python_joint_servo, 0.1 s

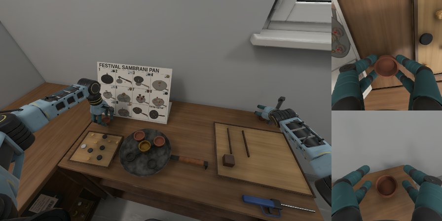R joints 59 34 -59 41 31 -29 130, 755 -431 57, 79 -23 -57, -28 -96 0, 66, tips 19 -41 131, 19 41 131, -19 42 131, -19 -41 131. L joints 65 58 -73 67 80 -81 -3, 528 444 34, -1 0 -100, -98 18 1, 35, tips 19 25 131, 19 -26 131, -19 -26 131, -19 25 131. Torso joints 643. Base. Head 12 45. Camera 134 17 585, 69 15 -71, 21 -98 0
right.servo_j([1.021, 0.592, -1.024, 0.714, 0.543, -0.501, 2.275])
right.gripper.move(0.066)
right.move_thumb(0.019, -0.041, 0.131)
right.move_index(0.019, 0.041, 0.131)
right.move_middle(-0.019, 0.042, 0.131)
right.move_ring(-0.019, -0.041, 0.131)
left.servo_j([1.142, 1.016, -1.278, 1.166, 1.393, -1.418, -0.047])
left.gripper.move(0.035)
left.move_thumb(0.019, 0.025, 0.131)
left.move_index(0.019, -0.026, 0.131)
left.move_middle(-0.019, -0.026, 0.131)
left.move_ring(-0.019, 0.025, 0.131)
torso.move(0.643)
base.move(0.000, 0.000, 0.000)
head.move(0.210, 0.784)

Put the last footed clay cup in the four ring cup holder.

right.servo_j([1.018, 0.570, -1.023, 0.677, 0.534, -0.479, 2.276])
left.gripper.move(0.019)
left.move_thumb(0.019, 0.019, 0.129)
left.move_index(0.019, -0.015, 0.128)
left.move_middle(-0.019, -0.016, 0.128)
left.move_ring(-0.019, 0.015, 0.128)
